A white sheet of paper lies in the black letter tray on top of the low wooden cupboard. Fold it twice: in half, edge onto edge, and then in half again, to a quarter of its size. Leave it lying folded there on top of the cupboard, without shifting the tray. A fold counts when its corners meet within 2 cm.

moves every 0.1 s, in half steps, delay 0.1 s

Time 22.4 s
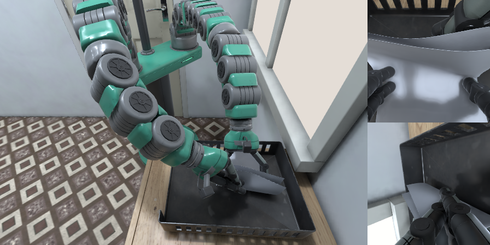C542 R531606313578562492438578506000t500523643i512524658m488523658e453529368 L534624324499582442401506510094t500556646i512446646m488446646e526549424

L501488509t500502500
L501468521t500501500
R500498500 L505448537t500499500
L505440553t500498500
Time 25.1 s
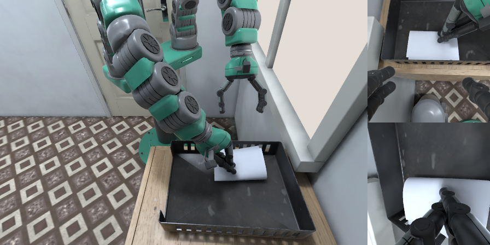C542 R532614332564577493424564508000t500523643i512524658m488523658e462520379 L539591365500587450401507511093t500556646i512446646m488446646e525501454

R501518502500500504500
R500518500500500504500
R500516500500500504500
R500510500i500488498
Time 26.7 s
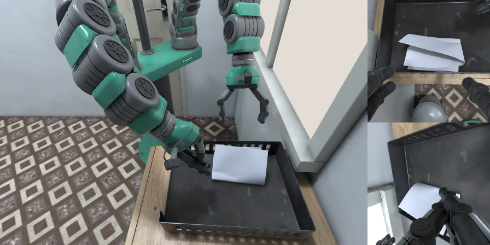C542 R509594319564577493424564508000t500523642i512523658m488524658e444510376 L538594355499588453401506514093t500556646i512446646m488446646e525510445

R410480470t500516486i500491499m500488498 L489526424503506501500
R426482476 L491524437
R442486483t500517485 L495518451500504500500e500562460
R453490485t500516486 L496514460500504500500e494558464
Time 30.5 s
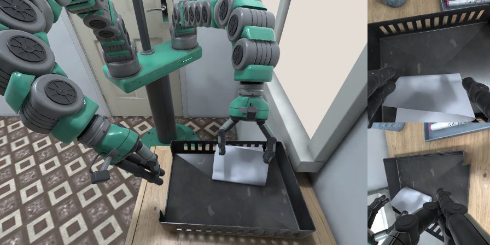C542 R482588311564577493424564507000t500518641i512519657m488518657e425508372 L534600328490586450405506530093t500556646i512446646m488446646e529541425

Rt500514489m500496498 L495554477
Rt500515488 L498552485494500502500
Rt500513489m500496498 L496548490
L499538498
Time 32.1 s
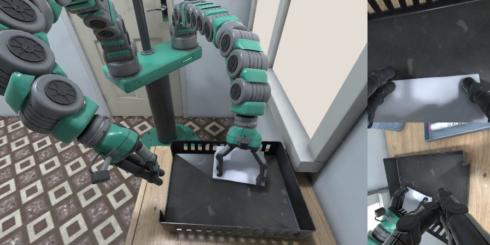C542 R482588311564577493424564507000t500520641i512520658m488519657e425508372 L533623326488584447406507533093t500556646i512446646m488445646e530550424

Lt500499500
Rt500511491
Rt500512491 L500508500500500500500
Rt500513491
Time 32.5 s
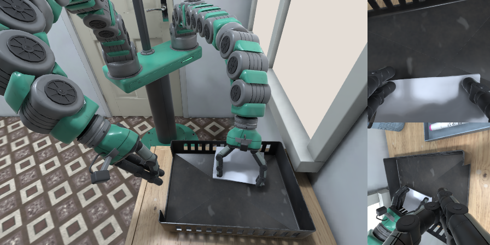C542 R482588311564577493424564507000t500519641i512520658m488520658e425508372 L533623326488585448406507533093t500556645i512446646m488446646e530552424

Rt500515488
Rt500511491 L498502501
Rt500512489 L498480501m500501501
Rt500510491 L499456503502500499500
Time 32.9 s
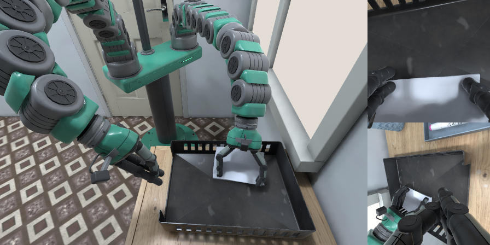C542 R482588311564577493424564507000t500520641i512521658m488520658e425508372 L533623327488585448406506533093t500555645i512446646m488446646e531552424

Rt500511490 L502448522508498497500
Rt500512489 L506464539514496496500m500500499
Rt500515486 L506496539514496496500m500500499
Rt500511491 L505524527512496497500
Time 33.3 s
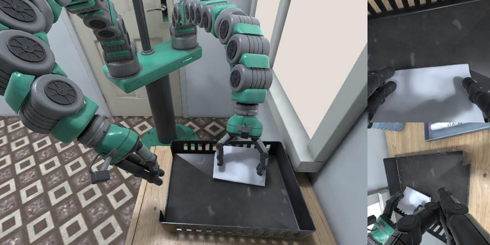C542 R482588311564577493424564507000t500520641i512521658m488520658e425508372 L534615332490588453405506532092t500555645i512446646m488447647e529543426

Rt500514488 L502538515m500499500
Rt500513489 L500538504
Rt500513490i500497499 L501530502
Rt500512491i500497499 L500522500
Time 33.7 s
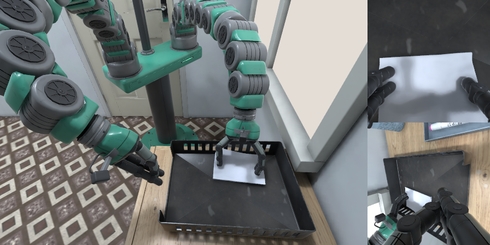C542 R482588311564577493424564508000t500520641i512521658m488520658e425508372 L534622335491590457405506531092t500555645i512446646m488446646e529544425

Rt500513491i500497498 L500514500
Rt500512492 L500504500
Rt500513490 L496482498
Rt500511491i500499499 L489462493
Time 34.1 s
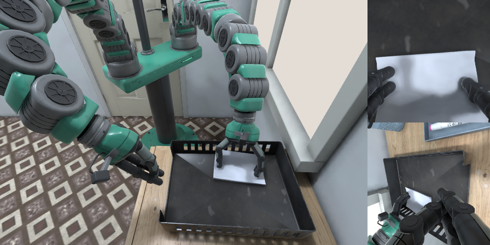C542 R482588311564577493424564507000t500522641i512519656m488521658e425508372 L534623335491590457405505531092t500555645i512446646m488446646e529545425

Rt500509493i500498500 L471462480496502500500
Rt500511491 L456482471492502503500
Rt500513490 L450500470491502501500
Rt500509493i500497500 L457512473491500501500
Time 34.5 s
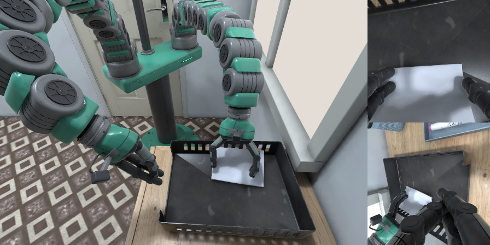C542 R482588311564577493424564507000t500522641i512520657m488522658e425508372 L528617330490588454405506531092t500555645i512446646m488446646e526544424

Rt500511492 L473522484
Ri500497501 L491528494
Rt500509494i500498500 L499528498
Rt500510493m500495499 L500524500
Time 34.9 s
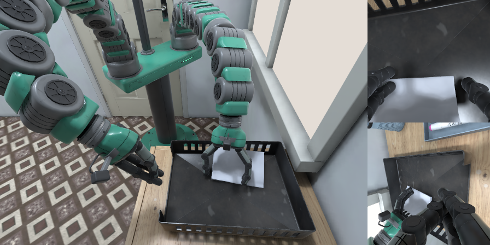C542 R482588311564577493424564507000t500522641i512522657m488522658e425508372 L523622327490587451405506531092t500555645i512446646m488446646e522548423

Rt500513490i500498500m500495498
Rt500509493i500497500m500496499
Rm500498499
Rt500508493i500496500m500497500 Lm500501500
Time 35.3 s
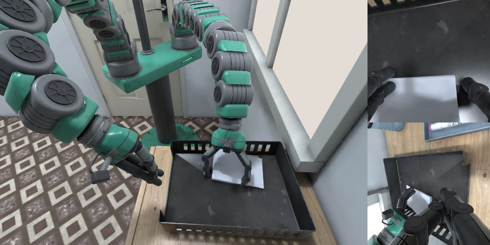C542 R482588311564577493424564507000t500523641i512524658m488521657e425508372 L523623327490587451405506531092t500555645i512446646m488446646e523549423

Rt500508492i500495500 L500504500t500501500
Rt500507494i500494499 L500482500
Ri500492499m500497500 L499456503
Rt500511490i500495499 L501432513502496499500
Rt500510491i500497500 L502422525506490498500
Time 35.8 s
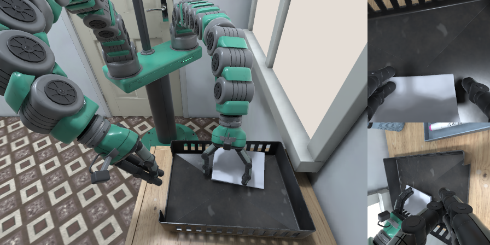C542 R482588311564577493424564507000t500522641i512522657m488521657e425508372 L523619327490587451405506531093t500555645i512446646m488446646e522546423

Rt500508493i500498500m500498500 L502414537509484499500
Rt500511490m500498500 L505414544511482498500
Rt500508492i500493499m500499500 L507428555509488499500
Rt500510491i500491499 L506442562504494500500
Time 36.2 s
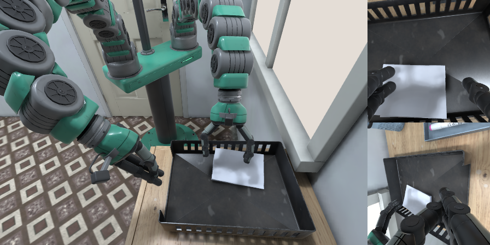C542 R482588311564577494424564507000t500522641i512523658m488521658e425508372 L524603335495589454403506522093t500556645i512446646m488446646e519530428

L508458573
Rt500509493i500493499m500499500 L508460580500498500500
Rt500510493 L511458585498500501500
Ri500493498 L510458591
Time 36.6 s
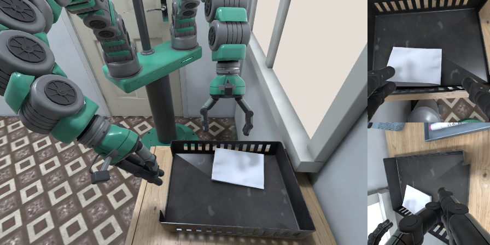C542 R482588311564577494424564507000t500521641i512521658m488521658e425509372 L525593349497589454402506519093t500556645i512446646m488446646e518511441

Rt500514489i500493498m500497500 L508466576500500500500
Rt500511492i500493497 L502482541
Rt500512492 L502492511
Rt500511492
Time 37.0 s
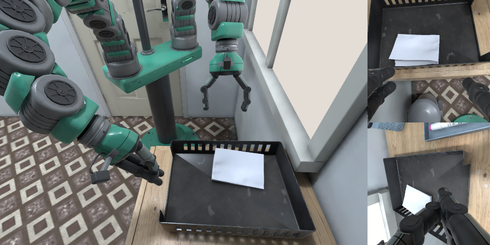C542 R482588311564577494424564507000t500521641i512521658m488521658e425508372 L527586363497588452402507519093t500556645i512446646m488446646e519499454

Rt500513490i500500499
R515506512501502502500t500510493i500498500
R541516535502504503500t500511492
R567524557500506504500
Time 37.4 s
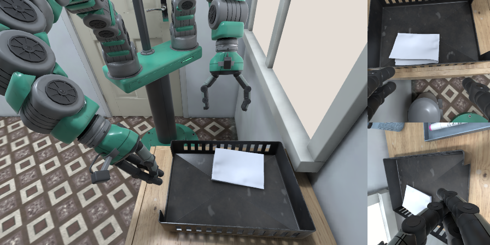C542 R483588312564577493423564508000t500523641i512520656m488523658e426508373 L527586364496588453402506519093t500556645i512446646m488446646e519499454

R574528564500508504500t500508495i500497501
R575530566502508506500i500496500
R575528562502508506500t500509494i500497500
R575528562502508506500t500508495i500497500m500495499e578488545
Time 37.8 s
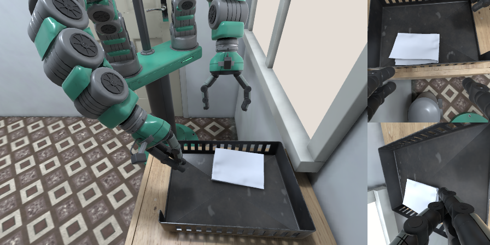C542 R497594324561579490422562513000t500523642i512522657m488523658e437505381 L527586364496588453402506519093t500556645i512446646m488446646e519499454

R576528563502508506500m500495498e578492545
R568534559501508509500m500494498
R563532547502504506500t500508496i500494499m500494498
R550540534502502506500i500492499m500494497
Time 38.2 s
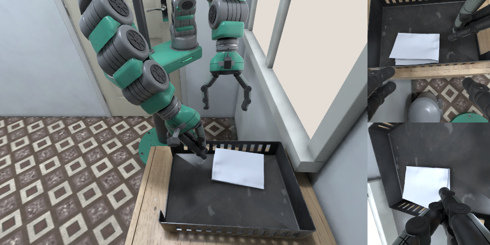C542 R513600337557581487421558518000t500523642i512523658m488523658e452503390 L527586364497588453402506519093t500556645i512446646m488446646e519499454

R539542525502502506500
R529542515502500506500t500505497i500496500
R517538508500500504500t500504496m500491497
R508536505m500493498
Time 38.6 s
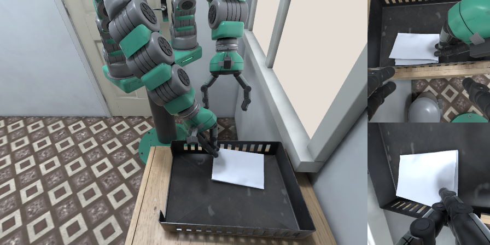C542 R521609343553584488418554519000t500524642i512523658m488521656e462507392 L527586364497588453402506519093t500556645i512446646m488446646e519499454

R505532504501500502500t500506496i500492499m500493499
R502528503501500502500t500509495i500491499m500493499
R499522503t500510494i500491499m500493500
R498518501i500492499m500492500
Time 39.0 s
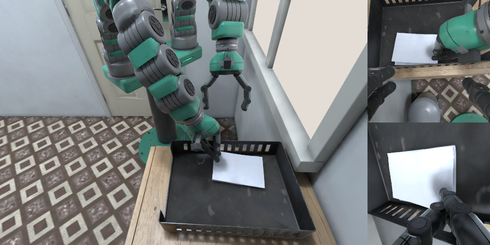C542 R523616343552585488417553519000t500524642i512523658m488519655e465512390 L527586364496588453402506519093t500556645i512446646m488446646e519499454

R498516501t500509494
R500514500i500489499m500490499
R500510500i500489498m500489498
R502500499t500510493i500487498m500488498
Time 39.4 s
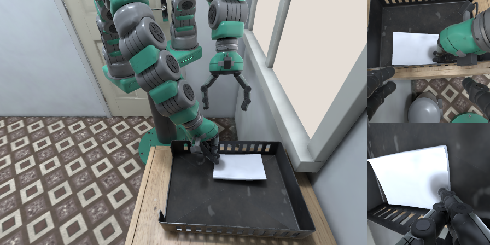C542 R522619344552585488417553519000t500524642i512521657m488520657e465513389 L527586364496588453402506519093t500556645i512446646m488446646e519499454

R501486497i500484497m500488498
R502470496499500498500i500482496m500488498
R500462496i500486498m500490499
R497460492500500496500t500511492i500489498
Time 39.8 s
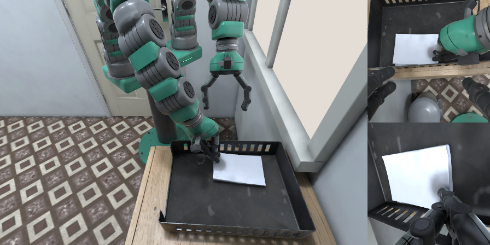C542 R522616344552585488417553519000t500523642i512520657m488519657e465512390 L527586364496588453402506519093t500556645i512446646m488446646e519499454

R495458482i500490498
R493458471500500496500t500512492i500493499m500490499
R491458460500500496500i500490499m500492499
R491468463500500496500i500489499m500491498
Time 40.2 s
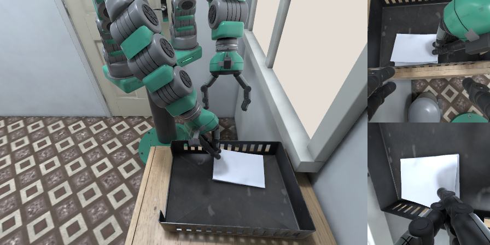C542 R522607340554583487419555519000t500523642i512520657m488521658e462507391 L527586364496588453402506519093t500556645i512446646m488446646e519499454

R495482482t500510493i500491499m500488497
Ri500491498m500491497
R500500500499500498500m500494497
Rt500508493i500494498m500494498
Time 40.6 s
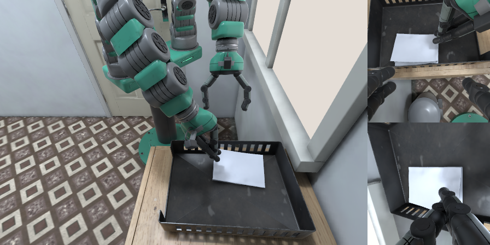C542 R520603335555582487420557519000t500524642i512522658m488520657e460506389 L527586364496588453402506519093t500556645i512446646m488446646e519499454

Rt500509494i500493497
R506506491i500493498m500493499
R521520473501504502500t500510493i500492498m500493500
R530532457501506502500t500508494i500493499
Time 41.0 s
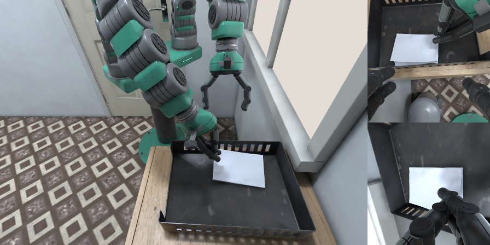C542 R521603335556582487420557519000t500525641i512521656m488520656e460507388 L527586364496588453402506519093t500556645i512446646m488446646e519499454

R534536452500506500500i500493500m500493500
R530536455500506500500t500508493m500493500
R523534466498504501500i500492500
R517530475498504501500t500509491i500494500m500494500
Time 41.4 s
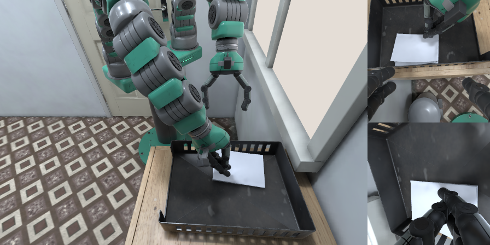C542 R527610326554583486420555522000t500525641i512521657m488522657e466516381 L527586364497588453402506519093t500556645i512446646m488446646e519499454

R511530484i500495500m500495500
R505528490498502501500t500510490i500495500m500494499
R503520493499500503500t500512489i500497500m500490499
R501516494t500513490i500496500m500489499
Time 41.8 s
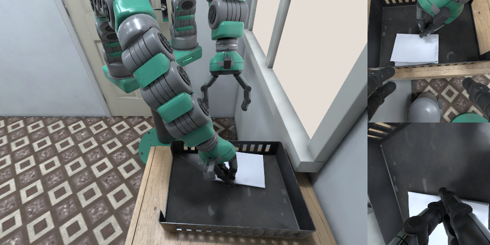C542 R530617322553584485420555523000t500522641i512522658m488522658e468522378 L527586364497588453402506519093t500556645i512446646m488446646e519499454

R501514494i500493499m500489498
R501512497501500502500t500518486i500492499m500488498
R502510499t500515489i500493499m500487498
R502498499t500517488i500495499
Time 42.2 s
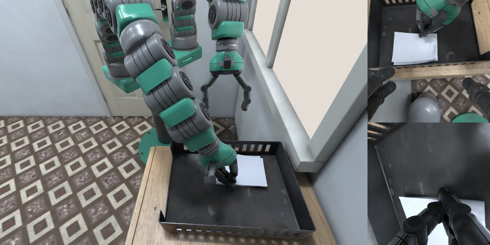C542 R530619321551585486419553524000t500522642i512521658m488518657e469524377 L527586364496588453402506519093t500556645i512446646m488446646e519499454

R499480498499500498500t500518487i500494499m500485497
R490462499498500497500t500517487i500495500m500482496
R473452503497500495500t500516488i500494499m500485497
R456450505498500494500t500515489m500489498
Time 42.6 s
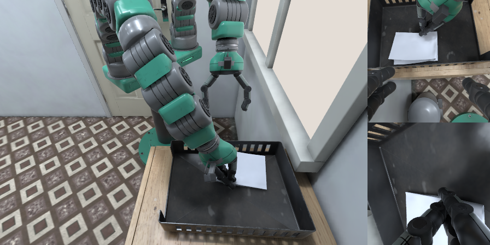C542 R529615321552584486419554523000t500524642i512522657m488520657e468522378 L527586364496588453402506519093t500556645i512446646m488446646e519499454

R441452504498500494500i500492499m500493498
R446466504m500490498
R469482500t500513491m500490497
Rt500512492i500493500
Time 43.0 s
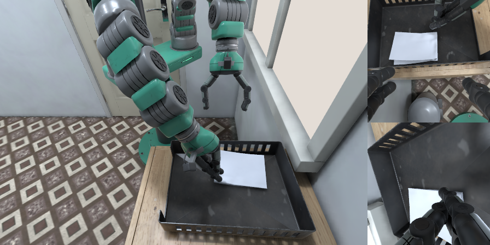C542 R519606322555582484422558523000t500525641i512523658m488520657e458513380 L527586364496588453402506519093t500556645i512446646m488446646e519499454

Rt500511492m500491497
Rt500510493i500492499
Rt500510493i500488498
Rt500510493i500488497
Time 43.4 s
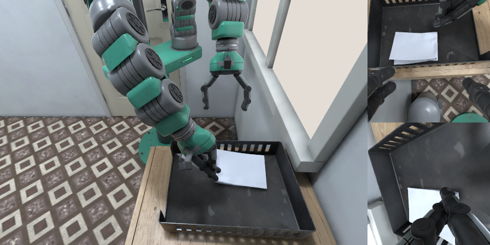C542 R518605322555582484421557522000t500524642i512524658m488518655e458512380 L527586364496588453402506519093t500556645i512446646m488446646e519499454

R503506501t500509493i500488497m500493499
R507522503501496502500i500489496
R508534505502494503500t500508494m500493500
R508538502502496506500t500510492i500489496
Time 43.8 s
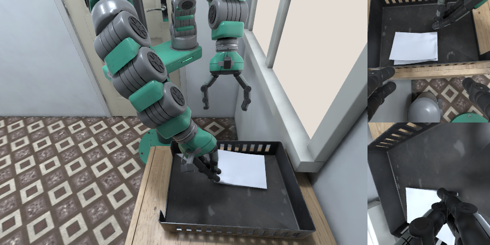C542 R519608322555583486420556521000t500525641i512520656m488519656e458514380 L527586364496588453402506519093t500556645i512446646m488446646e519499454

R506532498500498504500t500510493i500493499m500492500
R502526496500498504500t500511492m500490499
R500520493t500510493m500492499
R499516491501500502500i500494500
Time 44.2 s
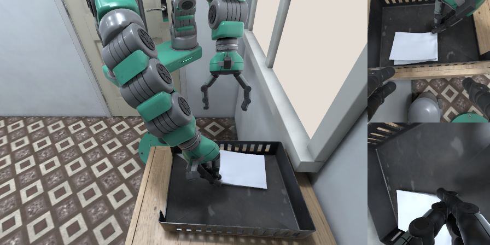C542 R520614322552585487418553520000t500525641i512519656m488521657e461518377 L527586364497588453402506519093t500556645i512446646m488446646e519499454

R497512492t500510493m500492498
R497508492t500509493i500494500
R498504494t500510493i500493499m500492498
R498504494i500491499m500490498
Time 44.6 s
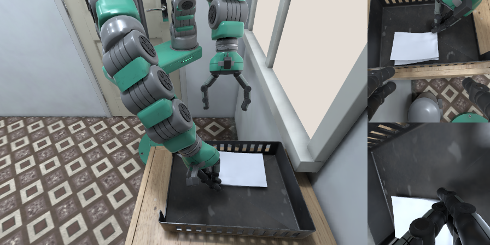C542 R519617320552585488418553521000t500524642i512520657m488520657e461521375 L527586364496588453402506519093t500556645i512446646m488446646e519499454

R500504493t500512491m500491499
R500506493t500512492m500488498
R498504494m500491499
Rt500513491i500490499m500489498
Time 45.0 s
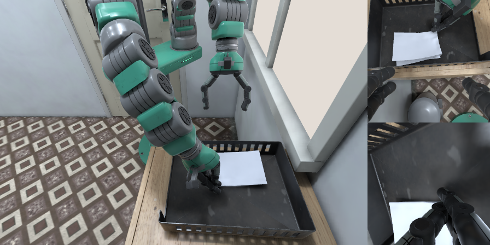C542 R519618318552585488418553521000t500524642i512520657m488519657e461522374 L527586364496588453402506519093t500556645i512446646m488446646e519499454

R500494500t500512492m500489498
R501482502m500488498
R503468505i500491499
R503460512499500498500i500489498m500489499
